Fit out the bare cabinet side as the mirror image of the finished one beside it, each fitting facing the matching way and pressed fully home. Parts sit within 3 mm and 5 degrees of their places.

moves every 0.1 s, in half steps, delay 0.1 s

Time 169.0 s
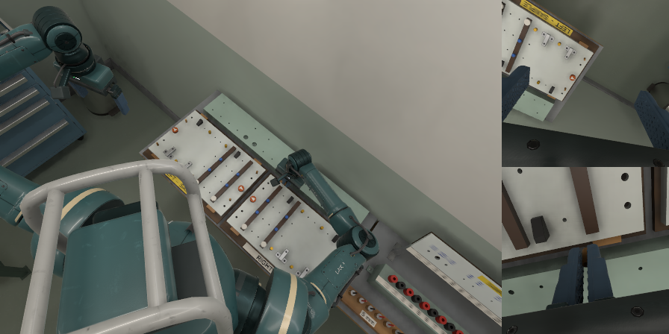C566 R552750343500600500425500567006e585680277 L420651358499600501408499539110e364608309

R448512516
R474520508
R489514502
R497506499
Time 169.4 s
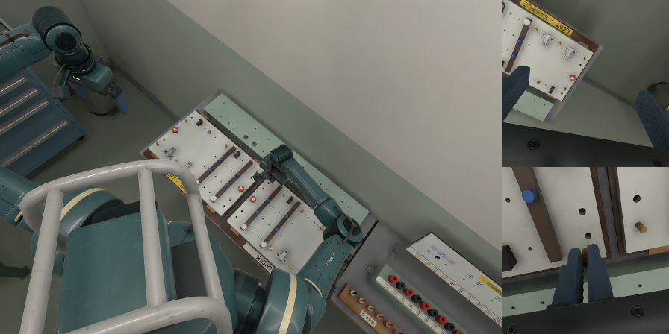C566 R540752347499600500425499567006e578683283 L420651358499600501408499539110e364608309

hold
hold
R499520498
R496536498
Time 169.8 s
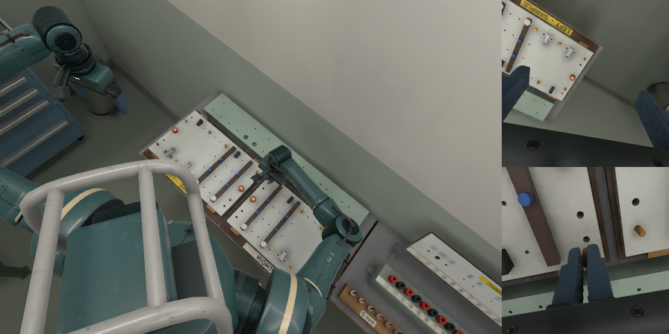C566 R540753347499600500425499567006e578683283 L420651357499600501408499539110e364608309

R497534499
R498518501
R500512500
R500510500
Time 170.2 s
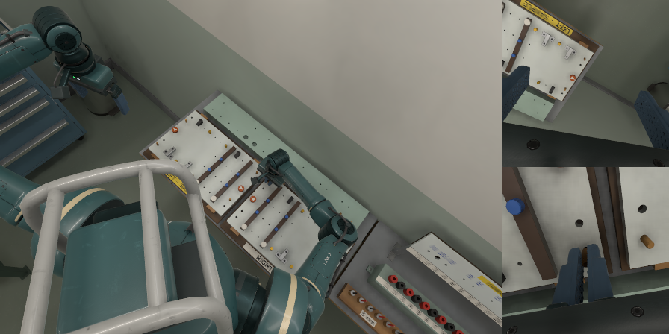C566 R539760347499600500425499567006e576686283 L420651358499600501408499539110e364608309

R500510500
R500510500
hold
hold
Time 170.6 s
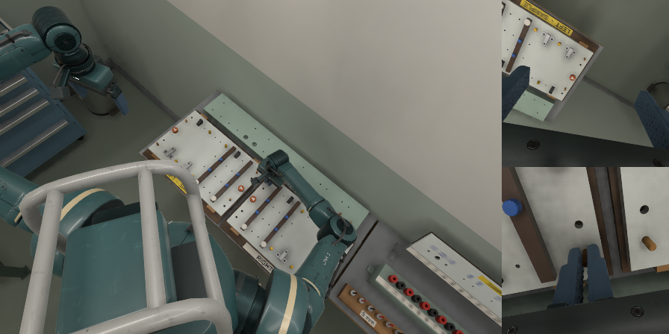C566 R539761347499600500425499567006e576686283 L420651357499600501408499539110e364608309

hold
R500504500500500500514
R500504500500500500507
hold
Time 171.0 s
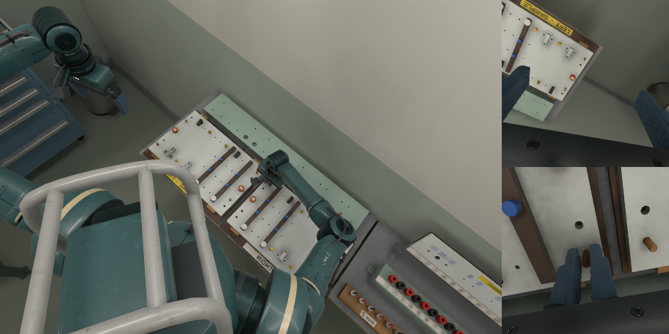C566 R539761347499600500425499567015e576686283 L420651357499600501408499539110e364608309

R500500500
R500496500
R502486499
R502474499
R501474502
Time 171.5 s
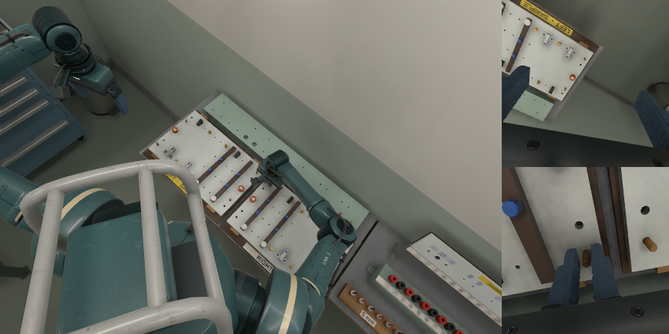C566 R539760347499600500425499567013e576686283 L420651358499600501408499539110e364608309

R501480502
R500488500
R500496500
hold
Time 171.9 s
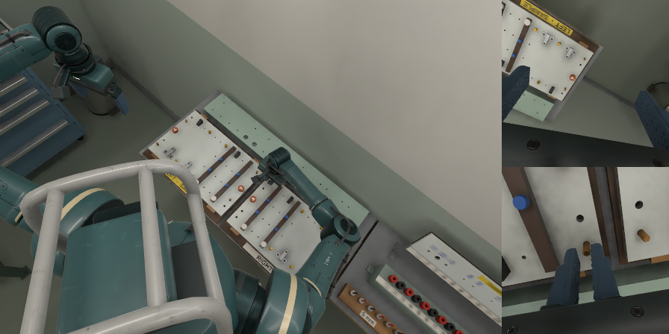C566 R540756347499600500425499567013e577684283 L420651358499600501408499539110e364608309

R500500500500500500486
hold
hold
hold
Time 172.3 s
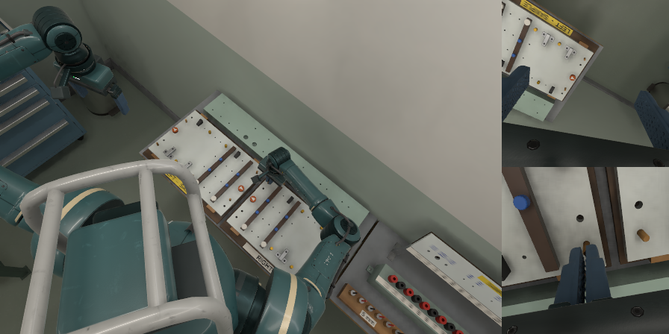C566 R540756347499600500425499567000e577684283 L420651357499600501408499539110e364608309

R500502500
R500508500
R498516501
R500522500
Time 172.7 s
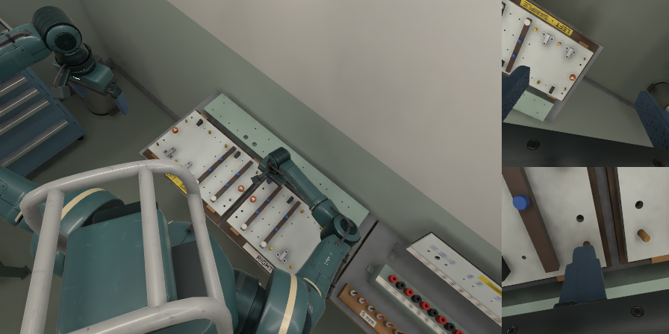C566 R540757347499600500425499567000e577685283 L420651357499600501408499539110e364608309

R502528499
R502534496
R503538493
R501530494
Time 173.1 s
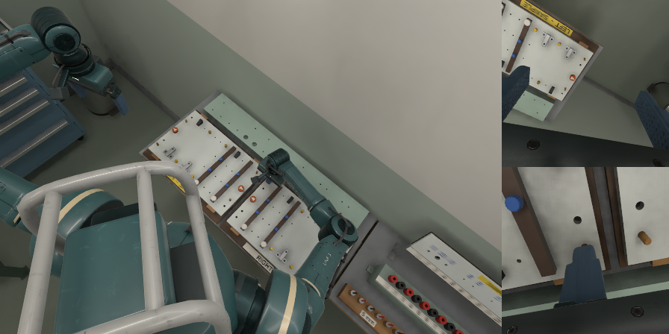C566 R540759347499600501425498567000e576685284 L420651357499600501408499539110e364608309

R501530494
hold
hold
R501510494
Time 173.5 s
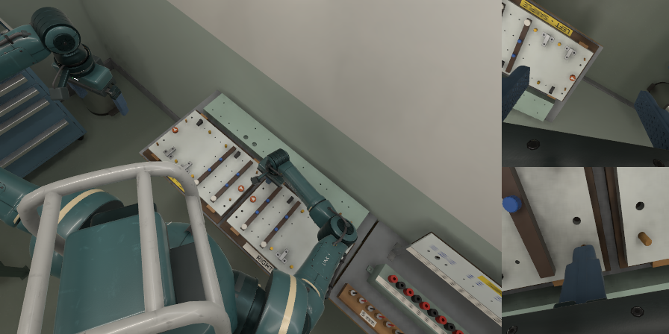C566 R539759347499600502425498567000e576686284 L420651357499600501408499539110e364608309

R501492497497500499524
R502474499
R508462497
R539472483
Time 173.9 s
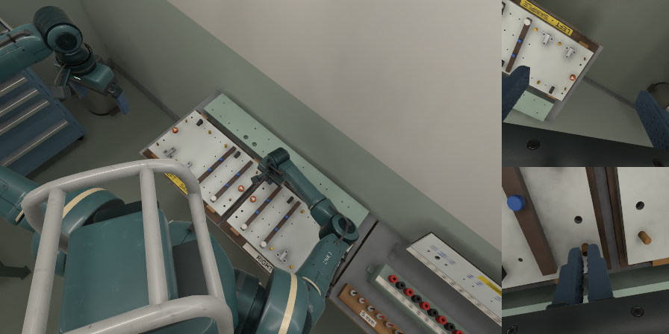C566 R540757347500600500425500567011e577684284 L420651358499600500408499539110e364608309

R572490470
R590500465
R592502464
R591502462
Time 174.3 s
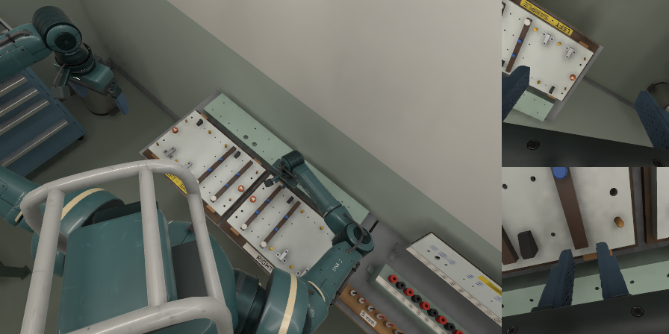C566 R553753342500600501425499567024e586681276 L420651358499600501408499539110e364608309

R591502462
R593502463
R592502464
R592502464
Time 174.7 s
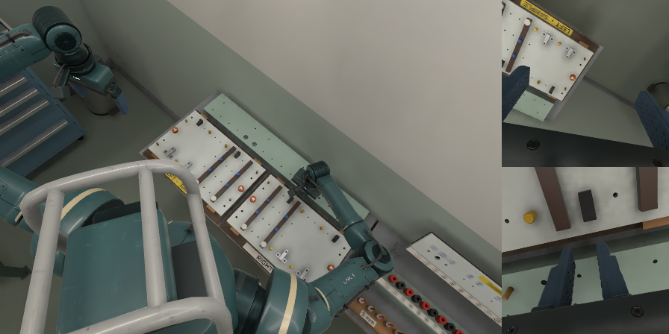C566 R573754334499600500425499567024e594678265 L420651357499600501408499539110e364608309

R591502462
R583502465
R572502470
R552500481
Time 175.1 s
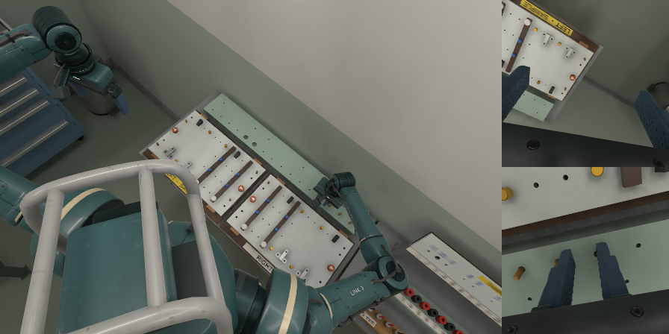C566 R592754326499600500425499567024e599675255 L420651357499600501408499539110e364608309

R534500486
R515500494499500498500
hold
R500500500
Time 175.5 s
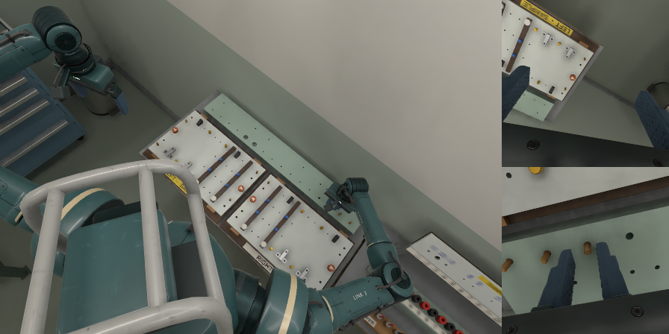C566 R600754323500600500425500567024e600674252 L420651357499600501408499539110e364608309

hold
R500502500
R499510503
R498518504
R499522503
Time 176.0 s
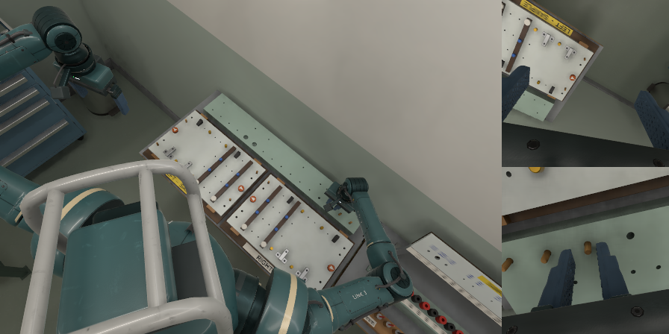C566 R600755323500600500425500567024e600674253 L420651357499600501408499539110e364608309

R501522502
R500518500
R500512500
hold
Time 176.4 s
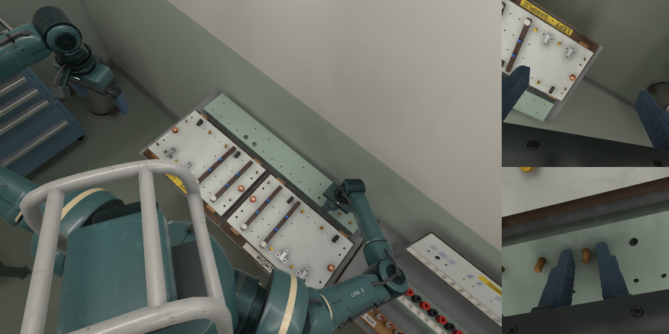C566 R600759324500600500425500567024e598676254 L420651357499600501408499539110e364608309

hold
R500500500500500500476
hold
hold
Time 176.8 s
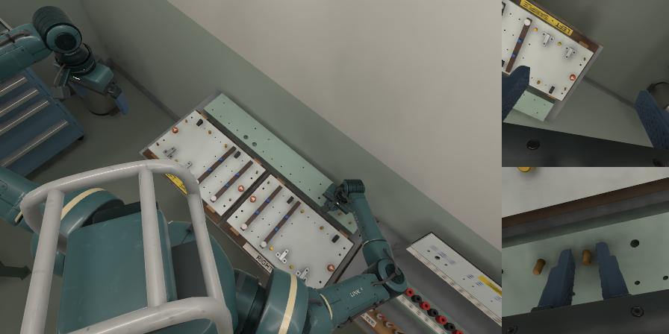C566 R600760324500600500425500567020e598676254 L420651357499600501408499539110e364608309

hold
hold
hold
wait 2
R500480500
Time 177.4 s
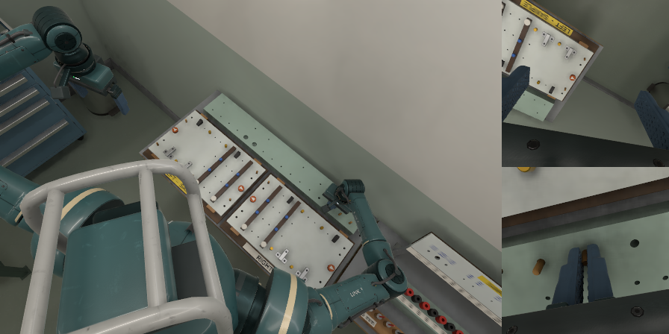C566 R600760324500600500425500567006e598676254 L420651357499600501408499539110e364608309

R493460500
R464454498
R433462495
R411480493
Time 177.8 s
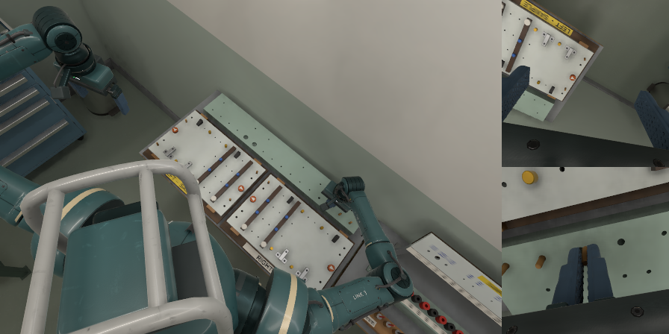C566 R593751323500600500425500567006e600673252 L420651357499600501408499539110e364608309

R401494493
R396502493
R398502492
R396502493
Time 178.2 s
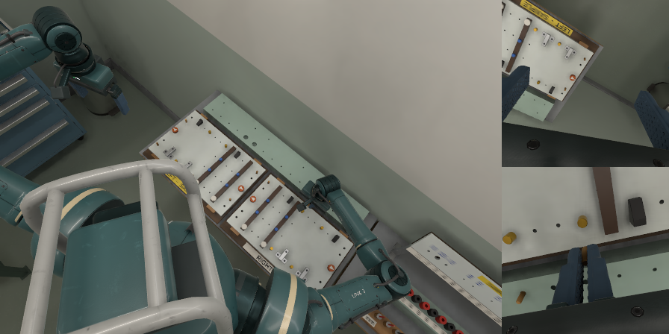C566 R574751322500600500425500567006e599675253 L420651357499600501408499539110e364608309

R396500493
R395500492
R395502492
R396502493
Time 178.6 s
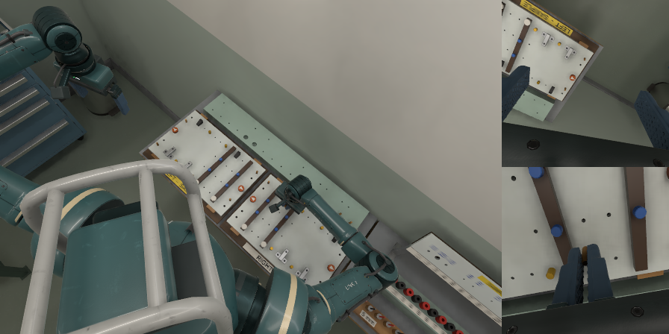C566 R548751319500600500425500567006e594681262 L420651357499600501408499539110e364608309

R396500493
R396500493
R398502492
R406504494
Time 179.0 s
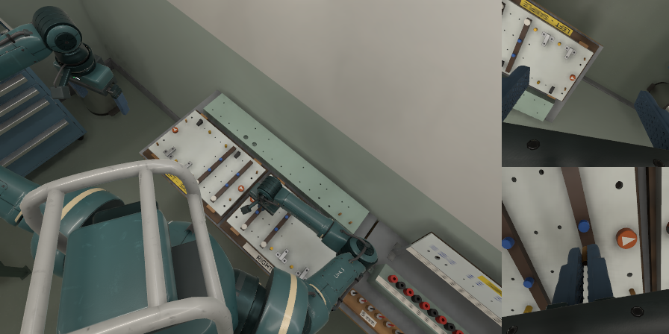C566 R529751318500600500425500567006e587685270 L420651357499600501408499539110e364608309

R418506493
R446514496
R473518499
R490514500
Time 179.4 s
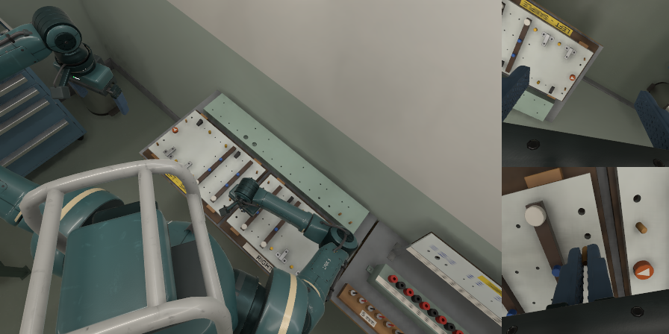C566 R513753317500600500426500567006e577691278 L420651358499600501408499539110e364608309

hold
hold
hold
R502516499502500499500
R502530499
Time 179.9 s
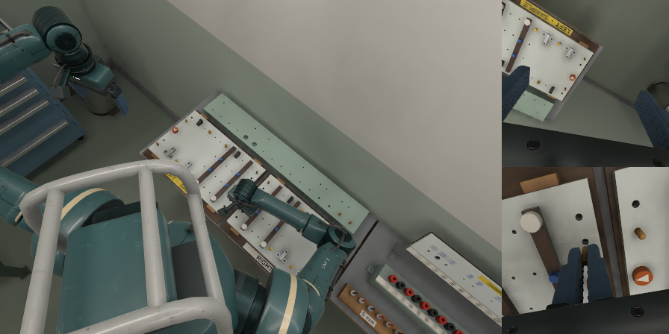C566 R513754317500600500425500567006e577692278 L420651357499600501408499539110e364608309

R502528499
R500516500
R500512500
R500510500
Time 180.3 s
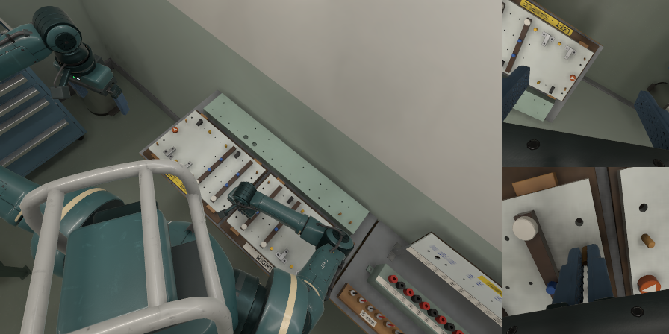C566 R513759317500600500425500567006e576693277 L420651357499600501408499539110e364608309

R502510499
R502510499
R502510499
hold
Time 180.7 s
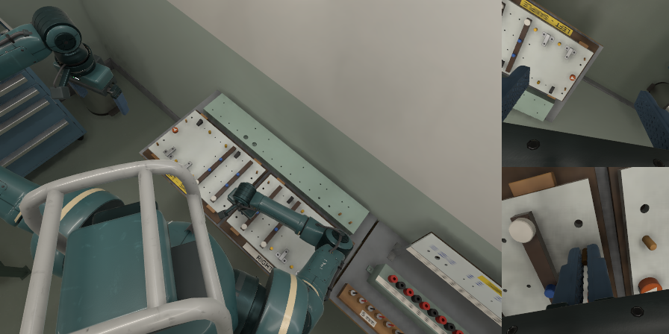C566 R513760317500600501425500567006e576694277 L420651357499600501408499539110e364608309

hold
R502506499498500501514
R502506499498500501507
R500504500500500500500
hold
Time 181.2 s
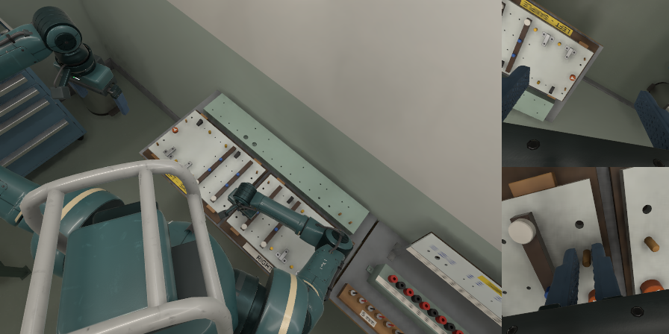C566 R513761316500600500425500567017e576694276 L420651358499600501408499539110e364608309

R500490500
R500476500
R500470500
R500476500
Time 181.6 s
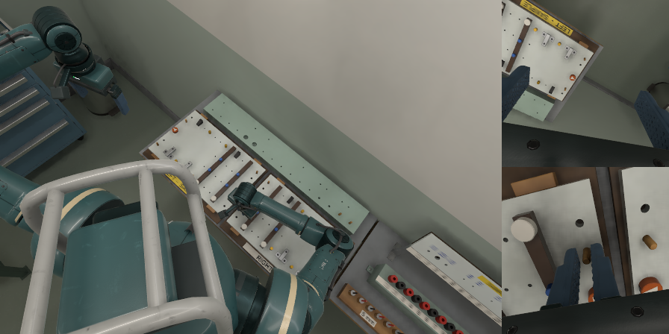C566 R513759317500600500425500567013e576693277 L420651358499600501408499539110e364608309

R500486500
R500494500
hold
hold
